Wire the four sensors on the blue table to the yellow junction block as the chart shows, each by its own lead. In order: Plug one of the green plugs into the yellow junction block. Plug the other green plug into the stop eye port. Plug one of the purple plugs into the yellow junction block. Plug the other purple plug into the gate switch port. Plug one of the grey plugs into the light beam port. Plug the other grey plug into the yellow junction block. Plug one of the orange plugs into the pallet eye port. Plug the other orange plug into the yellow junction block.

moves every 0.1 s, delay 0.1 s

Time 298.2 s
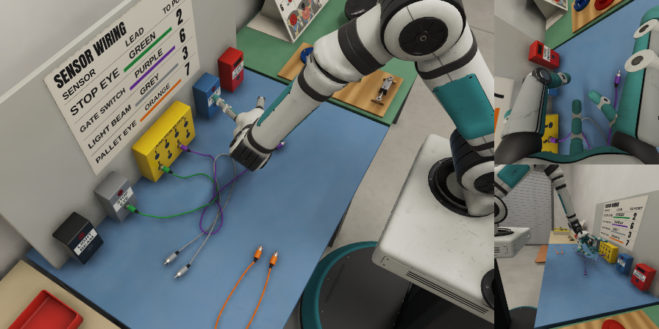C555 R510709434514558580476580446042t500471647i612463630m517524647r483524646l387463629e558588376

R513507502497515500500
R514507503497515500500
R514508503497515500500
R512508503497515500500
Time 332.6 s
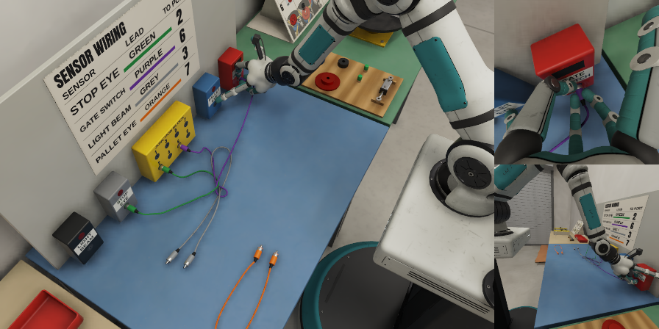C555 R497726493442561554567573490014t500487645i613464629m510513647r488511647l387464629e568601420

R500499501t500487506r540488472
R502499500502500501500t500486506
R502499500503500504500t500486505r539489472
R502499499504500507500r539490473
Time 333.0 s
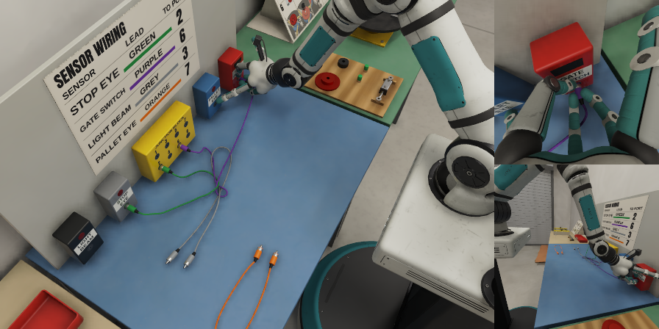C555 R497727493441558556566575492013t500485646i613464629m509511646r487507646l387463629e568602420

R502497499505500509500t500487505m465486473r539491474
R502496499506500509500m466487473r539492474
R502496499506500509500r539493474
R500501497505499508500m473487475r512501491
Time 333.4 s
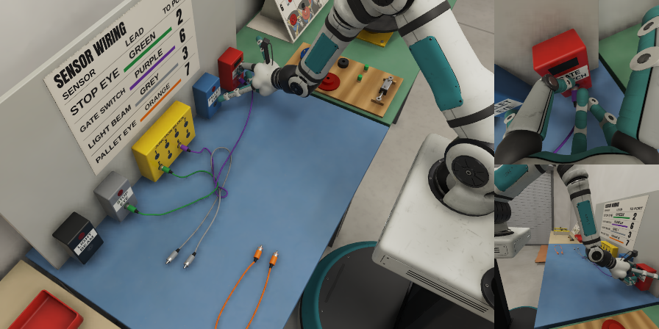C555 R499726494434544560555584498022t500479649i613464629m495512641r523497620l387463629e568605423

R497502495503499505500m478488479r481513519
R496501495t500495502m481489482r473515525
Rt500497501m484489484r473515523
Rt500496502m487488486
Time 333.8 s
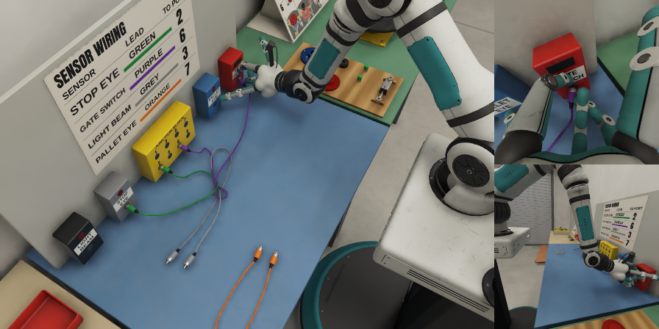C555 R499725494432541561552585501015t500477649i613464629m492516641r505498635l387463629e567606424

Rt500499500m500492497r487514512
Rt500502498m510497503r489514510
R496501496499500501500t500504497m511496503
Rt500506496m509496502r491512508
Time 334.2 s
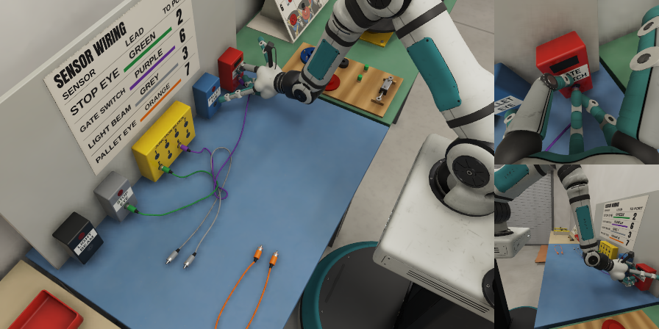C555 R498726493432541561552585501013t500480647i613464629m503517646r497504641l387463629e567606424

Rr491512507
Rt500503499m504497500r493511505
Rt500501501r494511505
Rm502499500r494511505
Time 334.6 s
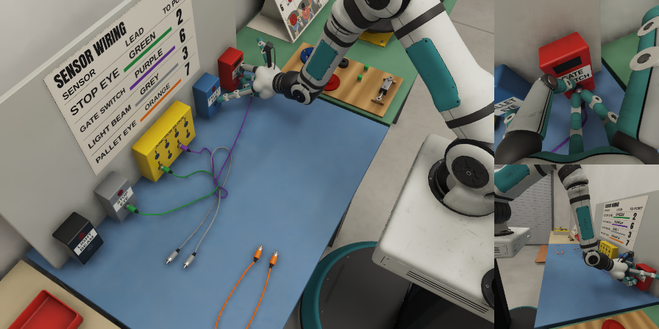C555 R498726493432541561551586500016t500484646i613464629m509512646r488511646l387463629e566606424

Rt500500501r497510504
Rr499509503
hold
Rr502505501
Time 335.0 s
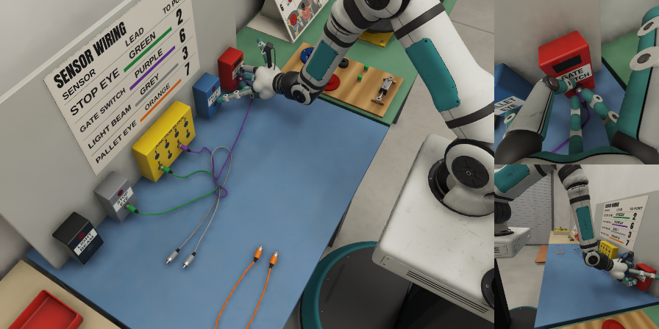C555 R498726493432541561551586500019t500484646i613464629m509513646r486516648l387463629e566607424

Rr503505501
Rr504504500
Rr505503500
Rr506503500
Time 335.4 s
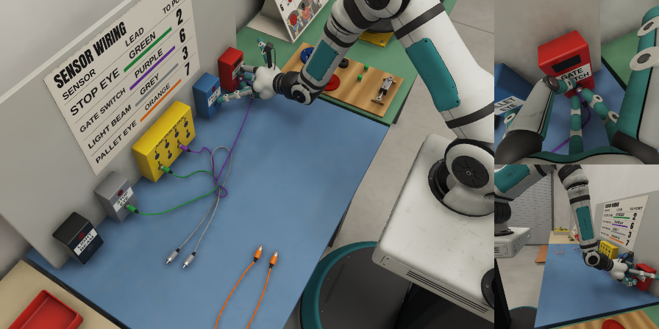C555 R498726493432541561552586500019t500484647i613464629m509513646r487515648l387463629e566607424

Rr506502500
Rr506502500
Rr506502499
R501499501t500497500m501503500r505504499
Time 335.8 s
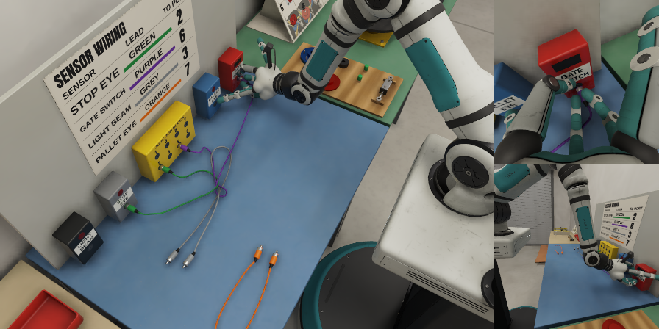C555 R498726492432541561552586500018t500484647i613464629m510512646r488515648l387463629e566607424

R501498501501499501500m502504500
R501498501502499503500t500498500r505504498
R501498501503499503500t500496500m503506500r503505498
R500497501503499503500t500498500m501503500
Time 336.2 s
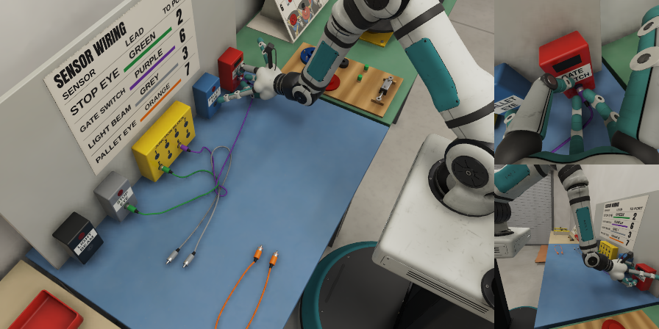C555 R498725493430537561549587503026t500480647i613464629m512517646r488518647l387463629e566608425

R500496501502499503500t500495500m503505501r501507499
R500497501502499503500t500497500m501501501r502504499
R500497500503499504500t500494500m503503500r499506499
R500497500502499503500t500493500m503503500r498505499
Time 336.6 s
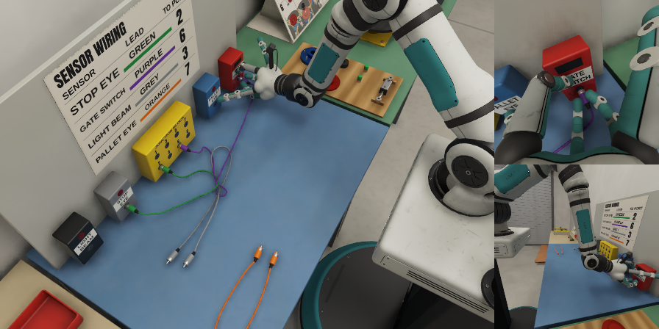C555 R497725493428533561545589506032t500477646i613464629m514519647r487522646l387463629e566609426

Rt500492501
Rr498503500
Rt500494502r498502501
Rt500494502r498500501
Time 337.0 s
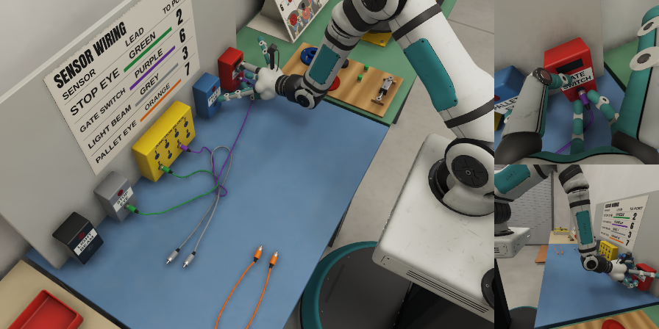C555 R498724493427532560544590506040t500474645i613464629m516522647r485526645l387463629e566609426

hold
Rr499499501
Rt500494503r499498501
R500499500t500492503m501501500r498500501
R500499498r499499500
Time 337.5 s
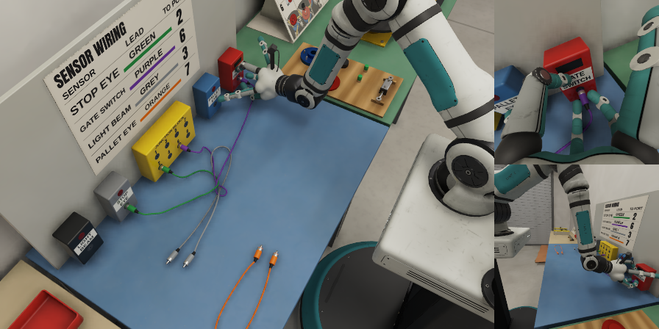C555 R498724493427532560544589506040t500473646i613464629m516522647r483524647l387463629e566609426

R500500497499500499500t500492503
R500503498497500497500t500493502
R501506500496500496500
R502508502496500495500
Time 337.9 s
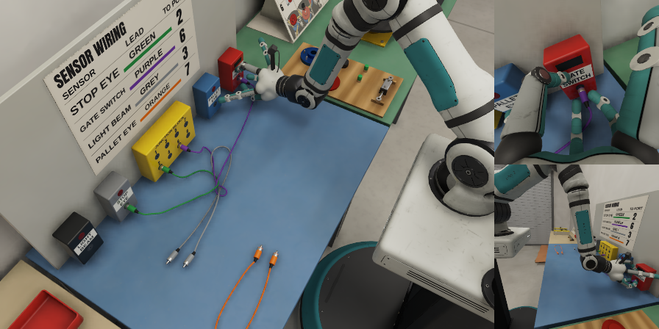C555 R498726492428536559547588503044t500468647i613464629m517523647r483524647l387463629e567609426

R503509503496500494500t500497501
R503508503496500495500t500498501
R502506501496500496500t500503500m499499500r501499500
R501504500t500502499i499500501
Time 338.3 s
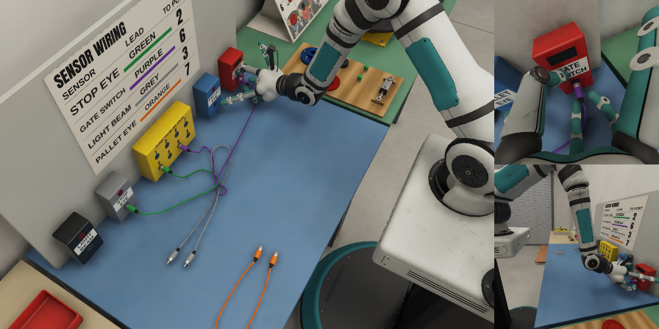C555 R500729493430543557552586500044t500468647i613464629m517523647r483523646l387463629e567608426

R501503499t500503499i498500502l501500501
Rt500502499i498501502m499499499
Ri498501502
Rt500500501i501500499m499500500l499500499
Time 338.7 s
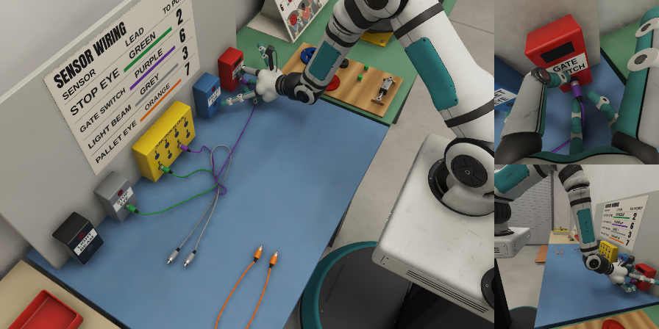C555 R500730493431545557553585498039t500471647i611464631m516522646r484521646l388464630e567608426

Rt500501500r500501500l499500499
Rt500500501i502499498m500501500
R502500499t500504500m499498501r501499501
R503500499t500505500m498496500r502498501
R503500499t500506499r502497500
Rt500502499m499498499r501499499
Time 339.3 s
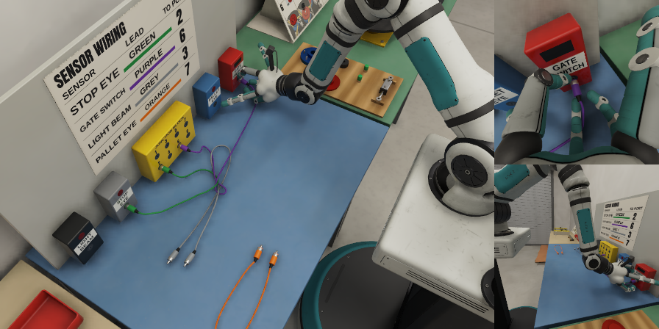C555 R500731492431545557553585498032t500476647i612463629m514519647r486518647l389464631e568608426

R502499500t500508496i498501502m496494497r504495497l500500499
Rt500502500i501500500m499498500r501499500l498499498
Rt500504498i499500501m497497498r502498499l499499499
Rt500509496i496501503m495493496r506494496l501500500
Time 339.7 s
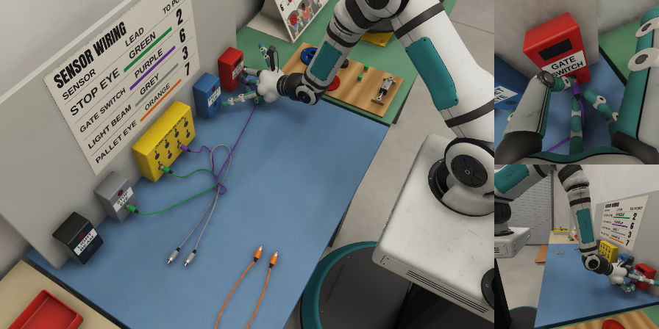C555 R501731492431545557553585498024t500480645i613463629m512516645r488516645l389464631e568608426

Rt500499501i500500499m500501501r500501501l498499498
Rt500500501i501500499m500499500r501500500l499500499
Rt500504498i501500499m497496498r503496498l503501503
Rt500514492i498501502m492489493r508489493l506502505
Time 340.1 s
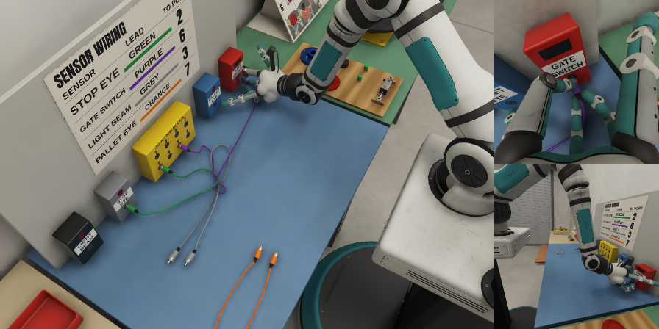C555 R500731492431545557553585498020t500482645i608465633m511514645r490514645l388464630e568608426

Rt500496502i502499498m502504502r498504502l498500498
Rt500495503i506498495m502503502r498503502l496499497
Rt500497502i505498495m501502501r499502501l498499498
Ri502499498r501499500l503501502
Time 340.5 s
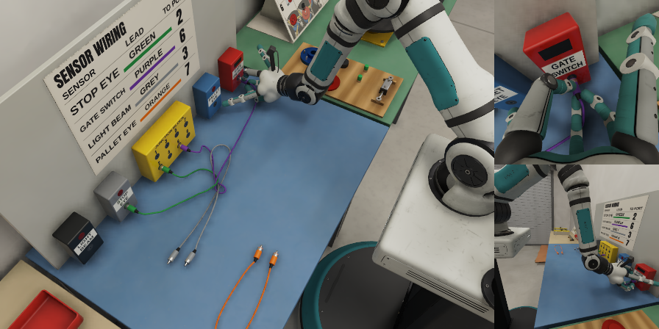C555 R500731493431545557553585498019t500483645i610464632m510514645r490514645l388464630e568608426

Rt500503499i499500501m499498499r502498499l503501503
Rt500498502i503499498m501502502r499502502l496499496
Rt500500502m500500502r501500502
Rr498503502
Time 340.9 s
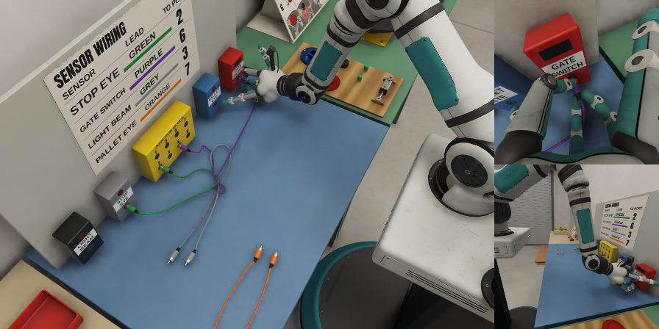C555 R500731492431545557553585498019t500483646i611464631m510514646r490514646l392465633e568608426

Rt500503501m498498501
Rt500500501m498497500
Rt500499500m498496500
Rt500501500m500499500r501500500
Rt500507497i500501500m497495497r504495498l497499497
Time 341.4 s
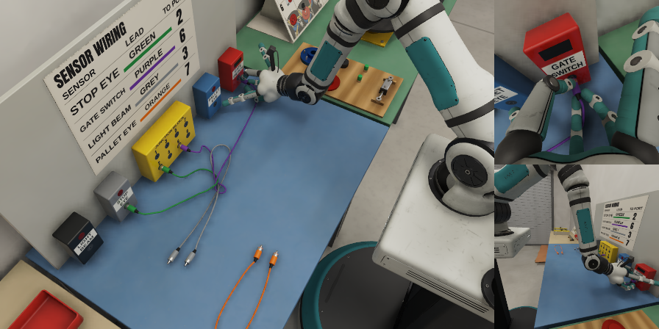C555 R501731493431545557553585498017t500484647i611464631m509512647r489515647l392465633e568608426

Rt500509496i497501503m496495496r504494497l501500500
Rt500509496i495502505m496494496r504494497l503501502
Rt500509495i495501504m495494496r504495497l503501503
Rt500509495i495501504m495493496
